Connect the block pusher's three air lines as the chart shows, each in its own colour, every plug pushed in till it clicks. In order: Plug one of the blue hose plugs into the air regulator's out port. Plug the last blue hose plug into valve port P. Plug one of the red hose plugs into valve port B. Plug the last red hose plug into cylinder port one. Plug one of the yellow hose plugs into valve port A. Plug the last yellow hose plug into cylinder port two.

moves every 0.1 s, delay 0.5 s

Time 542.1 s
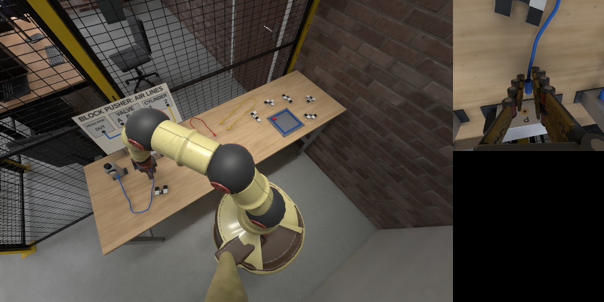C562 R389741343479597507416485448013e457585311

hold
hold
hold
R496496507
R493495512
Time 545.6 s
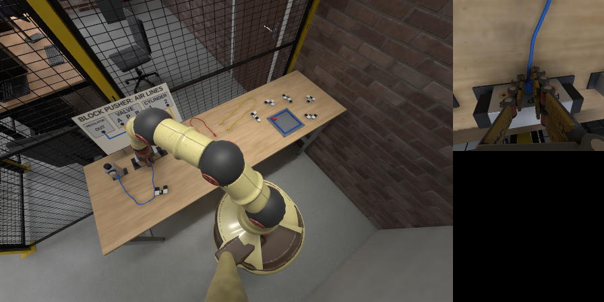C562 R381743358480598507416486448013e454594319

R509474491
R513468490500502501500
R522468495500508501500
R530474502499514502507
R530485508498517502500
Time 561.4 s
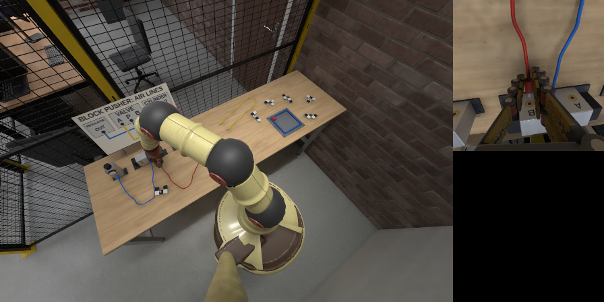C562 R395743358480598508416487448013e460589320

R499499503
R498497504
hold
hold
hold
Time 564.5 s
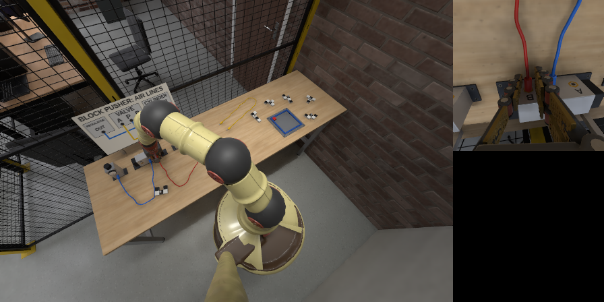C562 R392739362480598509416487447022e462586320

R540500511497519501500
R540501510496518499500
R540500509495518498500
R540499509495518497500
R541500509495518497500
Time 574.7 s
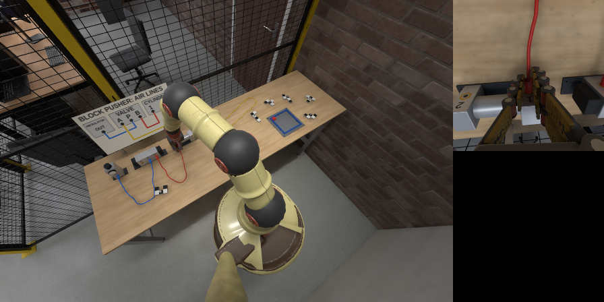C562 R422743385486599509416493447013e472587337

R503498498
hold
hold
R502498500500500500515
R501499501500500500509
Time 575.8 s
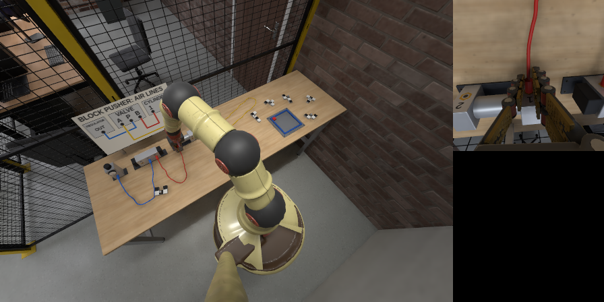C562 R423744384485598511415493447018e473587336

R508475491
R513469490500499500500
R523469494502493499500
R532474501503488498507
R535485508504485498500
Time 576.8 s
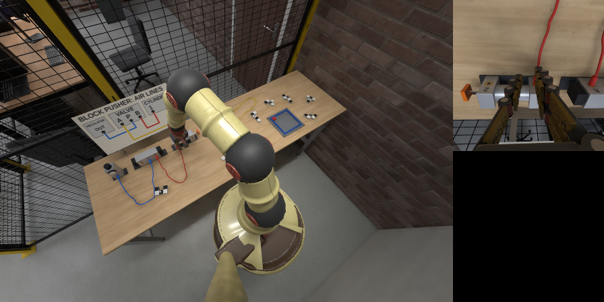C562 R435727383484598514425497434022e483571331

R531499512504483495500
R531499513503483495500
R531500514502483494500
R531500515502483494500
R530501515503482495500
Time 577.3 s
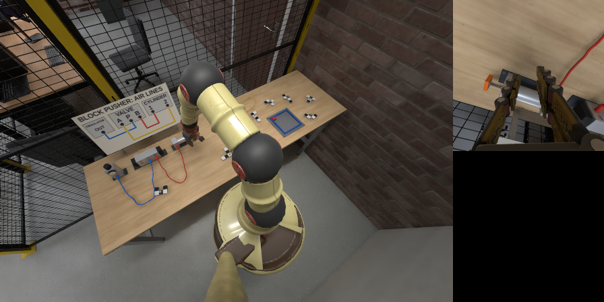C562 R451728389487598517451508413029e492570333

R530501516503482495500
R529501516503483495500
R528501517503483495500
R527501518503483495500
R527502519503483496500
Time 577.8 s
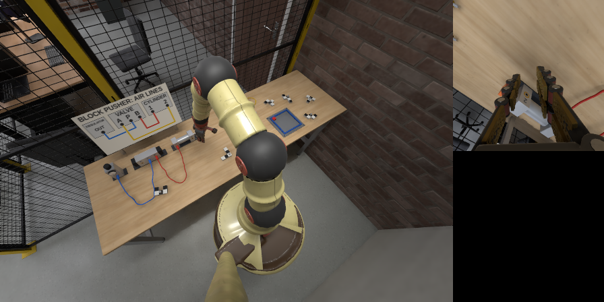C562 R467729397490598518483516403029e499570338

R527502519503483496500
R526502520503482495500
R525502521502482495500
R524503521500482496500
R524503521499482497500
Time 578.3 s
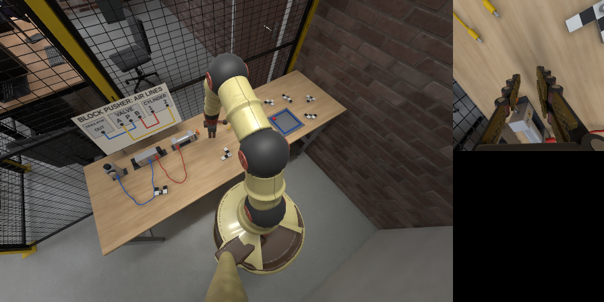C562 R481730407492598519517521404029e507572344

R524503521498483497500
R523503520497483497500
R522503520496483498500
R524503521496485499500
R524504521496488499500
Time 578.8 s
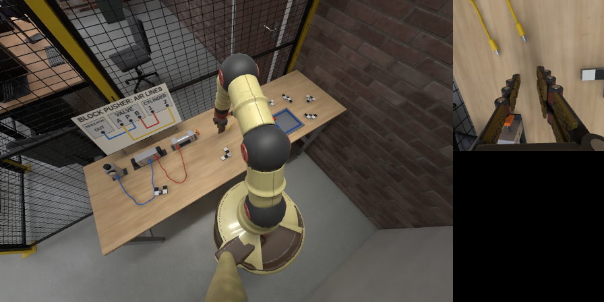C562 R495733419492598518550519416029e515577351

R519502517497492499500
R512501510
R506499505
R502498501501500500500
hold
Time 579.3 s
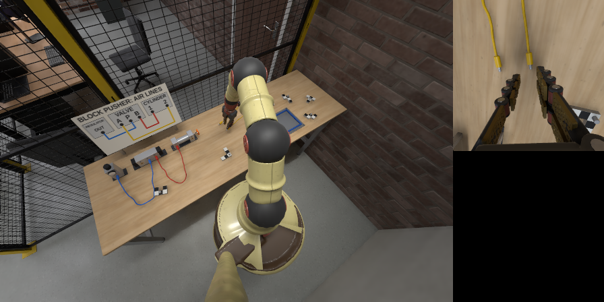C562 R507736430491599507573512432029e523585359

hold
hold
hold
hold
R499498497
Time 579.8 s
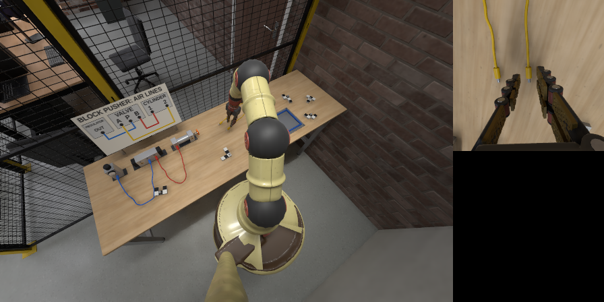C562 R511736434491599506575511435029e525587361

R498498497
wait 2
R500503501498500500500
R501508503496499500500
R501516505491499501500
R501522507488499502500
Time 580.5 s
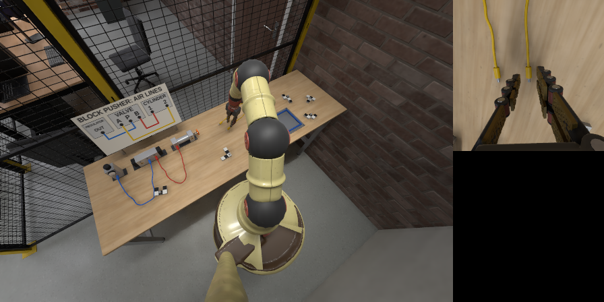C562 R510736434491599506575511434029e524587361

R500525504489499502500
R499523500493499501500
R499516496
R499509496500500500477
R499503496
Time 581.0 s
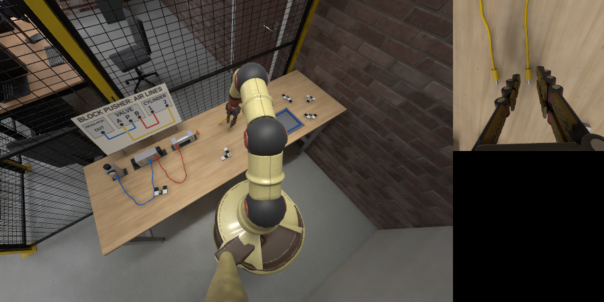C562 R510742436490599496575505434029e525599368

R499501498
hold
hold
R498501500
hold
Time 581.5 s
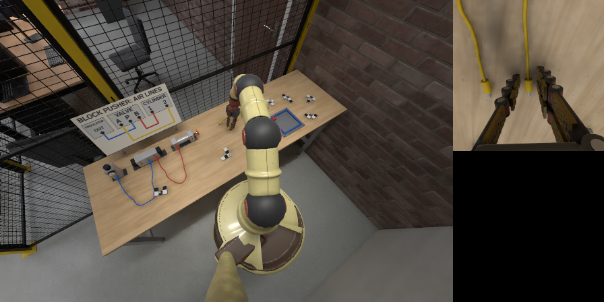C562 R510752436489598486576499435029e525608371

hold
hold
hold
R499494499
R499487499
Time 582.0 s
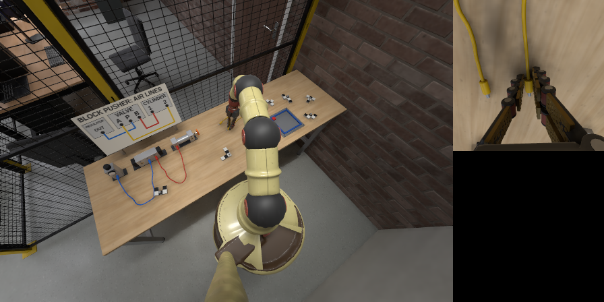C562 R510752436490599486576499435014e524609372

R500475499
R501469497
R501472498
R500481498
R500490499
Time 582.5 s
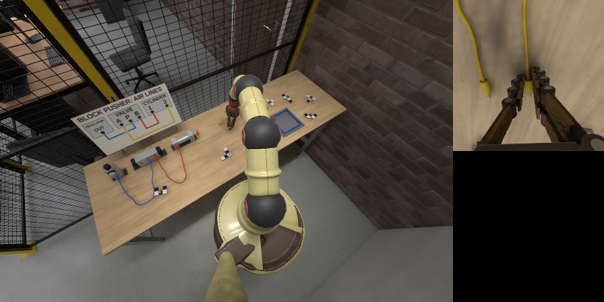C562 R510751436489598487576500435013e525607371

R499494500
hold
hold
hold
hold
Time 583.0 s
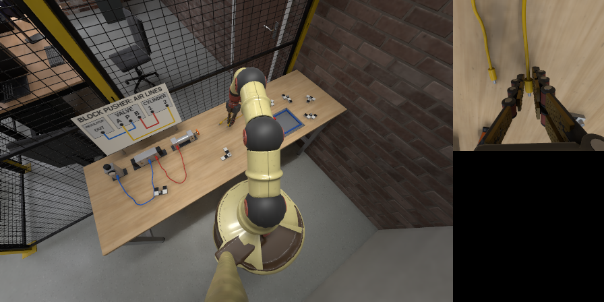C562 R510740436489599487576500435013e525599369

hold
R500492501
R499483504
R498469509
R498459513
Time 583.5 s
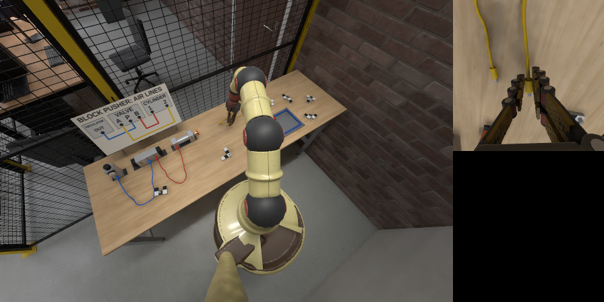C562 R510739436489598487576500435013e525598368

R497451517
R497449517
R497449517
R497448517
R496447517
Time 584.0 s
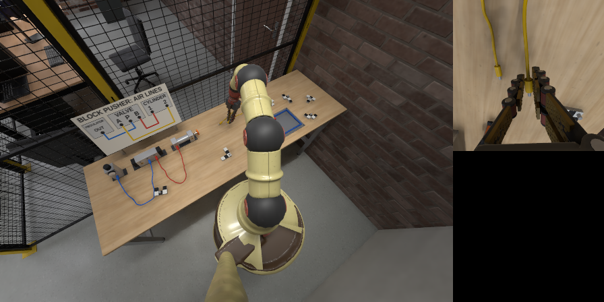C562 R509730439489599487576500435013e525593367

R496447517
R495447515501501500500
R494447511503504500500
R492446506506508499500
R490445501508512499500
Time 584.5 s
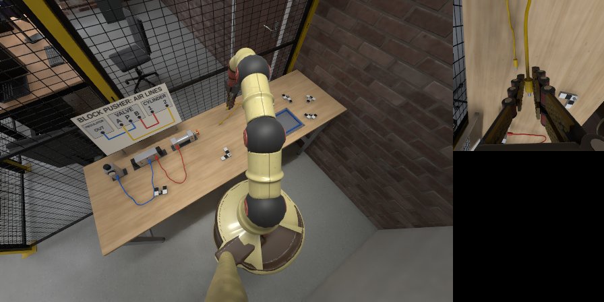C562 R508703449489599487576500435013e525585365

R487449493509514499500
R486454487510515500500
R484458480509516501500
R482462474508516502500
R481467467507516502500
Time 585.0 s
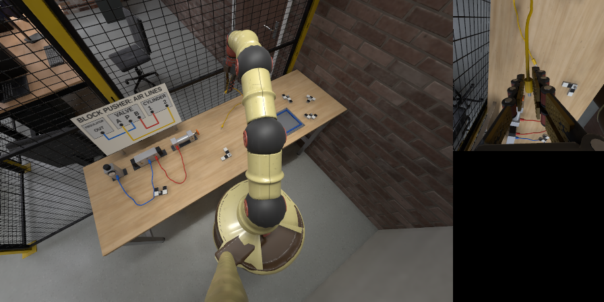C563 R505675456489599494570504429013e524572357

R479470461506517503500
R478475456503517504500
R477479454501517504500
R478484453498517505500
R478486452496517506500
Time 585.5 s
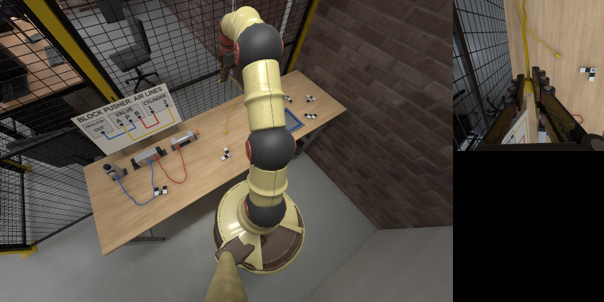C562 R496653448489598515546518413013e522550336

R477488451496516506500
R476490451496516505500
R475493450495516506500
R474496451495517506500
R473501453495517506500
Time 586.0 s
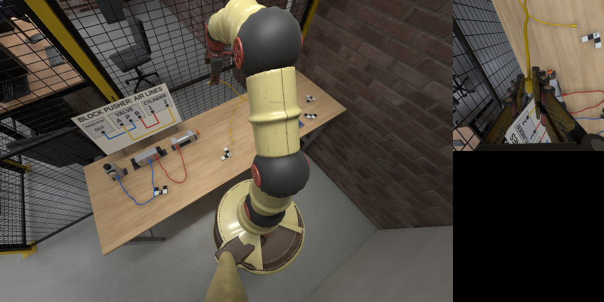C562 R484642425488597523514524404013e522537312

R472506454495516506500
R471511456494516506500
R470515458494516506500
R470521461493516506500
R470526465492516506500
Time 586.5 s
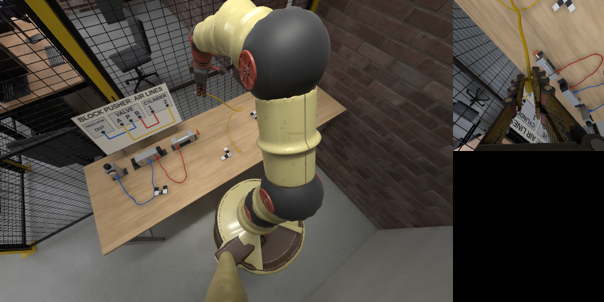C562 R471639399485596522481518404013e523531295

R471531469492516506500
R472535472491516505500
R471537474491516504500
R471537476492516504500
R471538477492516504500
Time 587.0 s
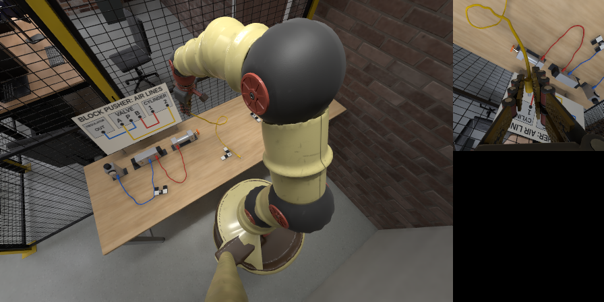C562 R455648377481597517450506413013e521531290

R470537477493515503500
R469537478495512503500
R469537479496508502500
R469538479498505502500
R468538480499502501500
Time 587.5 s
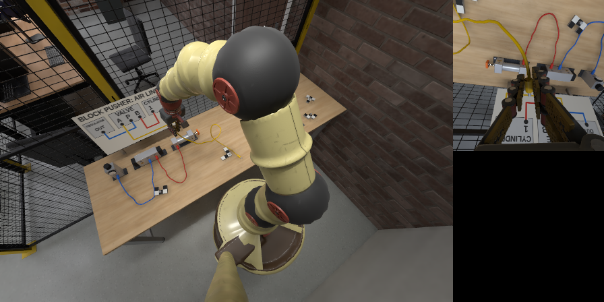C562 R439667362479597510426491433013e510536296

R467537481
R467537481
R467537482
R466537482
R466537483
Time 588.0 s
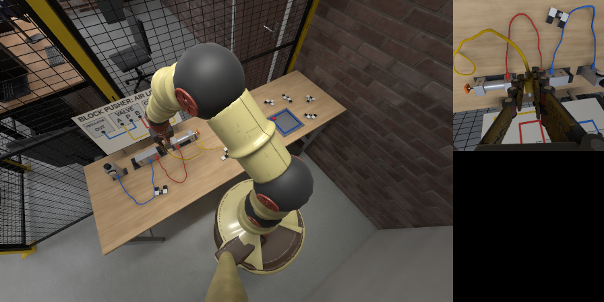C562 R421688350478597507416485448013e493546302

R466537483
R466537483
R466537485
R466538492
R468539501
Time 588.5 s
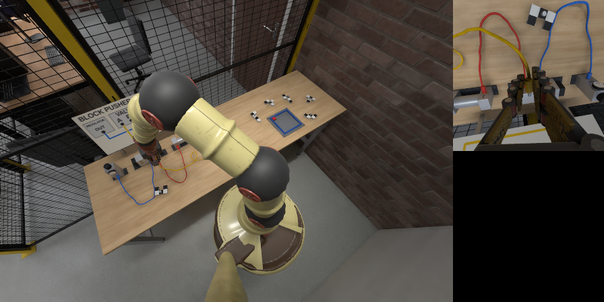C562 R403709341479597507416485448013e473560305

R473536513
R479530521
R487520521
R493513515
R496506509
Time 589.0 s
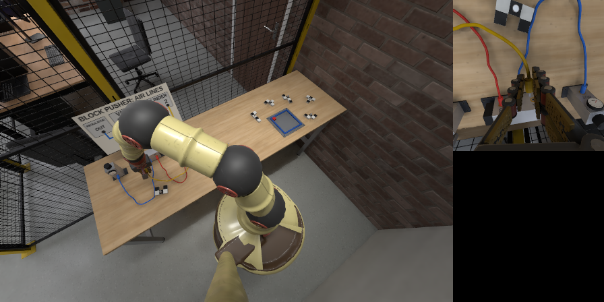C562 R384729334479598507416485448013e456579306

R498503505
hold
hold
R501499501500500501500
hold
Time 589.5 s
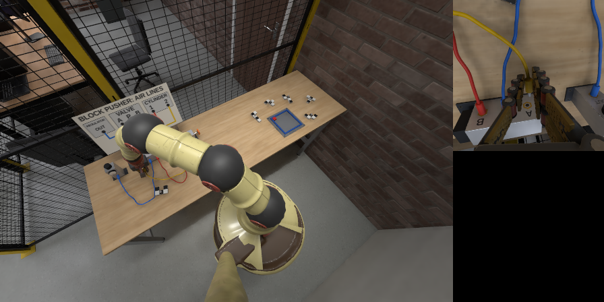C562 R376743342478597506416484448013e451592310

R502498500
hold
R501497502
R498496510
R496495515500501500500
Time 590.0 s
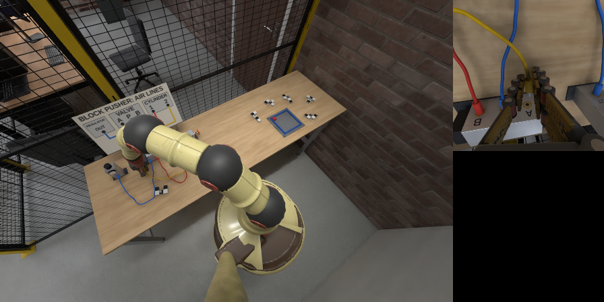C562 R375744344477597506416484447013e450593312

R497497512
R499499506
R499499503
R499498502
R499498503
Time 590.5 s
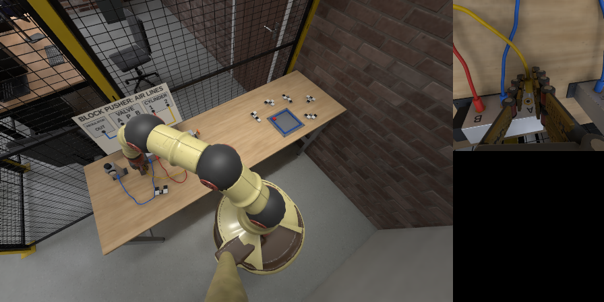C562 R374743348477597506416484448013e450594314

R499498504
R499497503
hold
hold
R498496505
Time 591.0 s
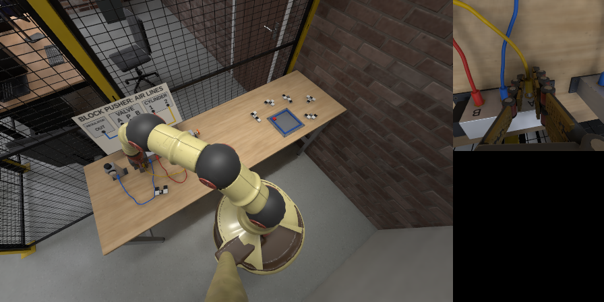C562 R373743350478597506416484448013e450595315

R497496508
R496496510
R495496510
R495496510
R497497507
R499497503
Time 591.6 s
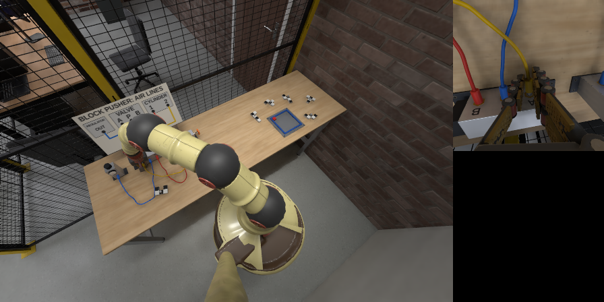C562 R372743351478597506416484448013e449596316

R501497500
R502497498
R503497498
hold
hold
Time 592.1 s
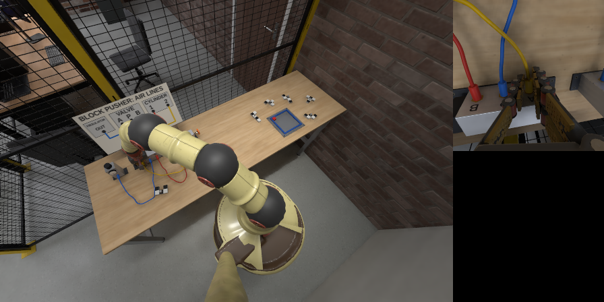C562 R371743353478597505416484448013e449598317

R502497499500500500514
R502497501500500500509
hold
hold
hold
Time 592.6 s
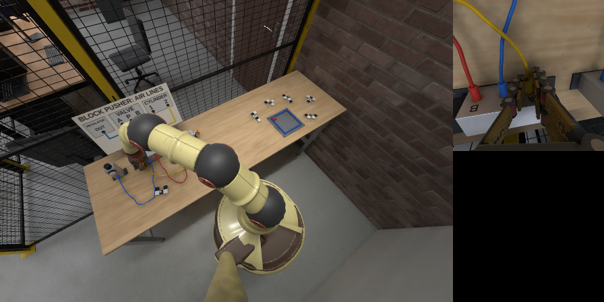C562 R371744352477597506416484448013e450596315

R501497499
R502492497
R504486495
R507477492
R512470489500501500500
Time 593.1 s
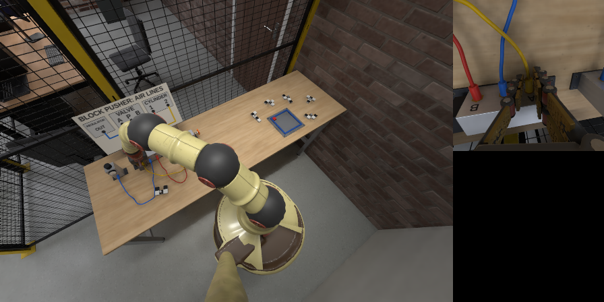C562 R371743352477597506416484448023e450596316

R520465491501506502500
R529467495502511504507
R536475500502514506500
R539483506501515506500
R541488510500516505500
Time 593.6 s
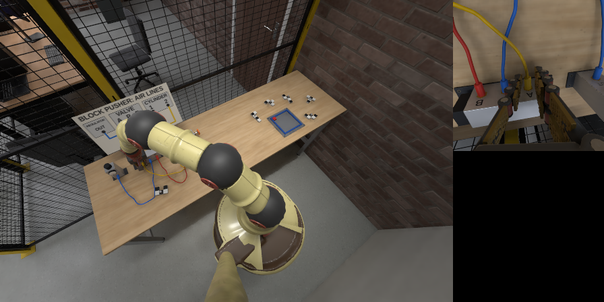C562 R374735349477597507416484449022e453588313

R542489511498517503500
R544490510496517501500
R544490510495517499500
R544489510495517498500
R544489510495517498500
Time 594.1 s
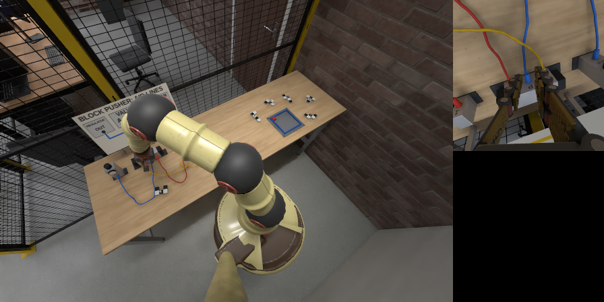C562 R391723350470594516408476471024e465571310

R544490510495517497500
R543490510494517497500
R542490510494516496500
R541489510494516496500
R539490509495514496500
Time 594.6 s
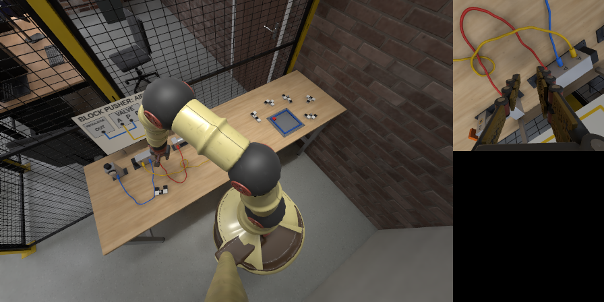C562 R415718356475595517403474504030e478562312

R535491508497510497500
R526494505499506498500
R516495503
R508497502
R504498501500500499500
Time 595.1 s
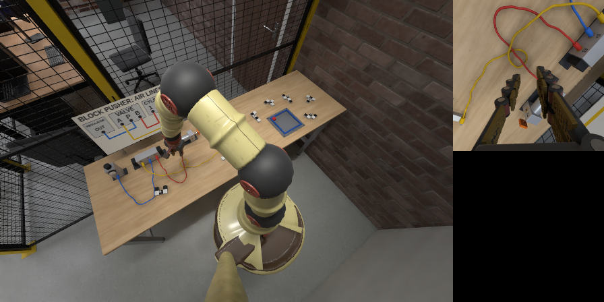C562 R436713361485598513408481534030e488556314

hold
R502498500
hold
hold
hold
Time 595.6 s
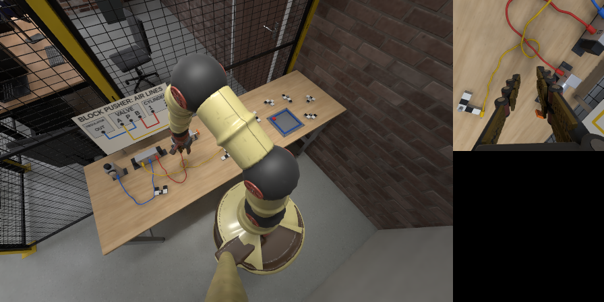C562 R444712362488598513410484540030e491554315

hold
R502499500
R503499501
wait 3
R507501502
R514505505500501500500
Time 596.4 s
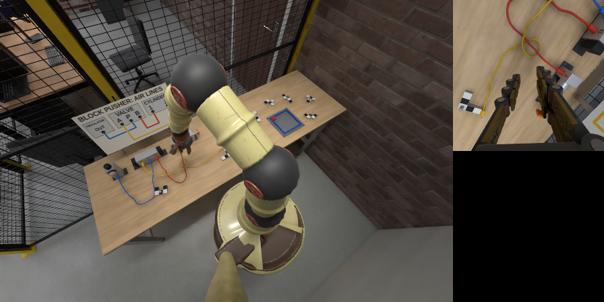C562 R444712363488598513410484540030e492554315

R525511510499505499500
R535516514499509498500
R542520517499511498500
R545522518499512498500
R545522519500512498500
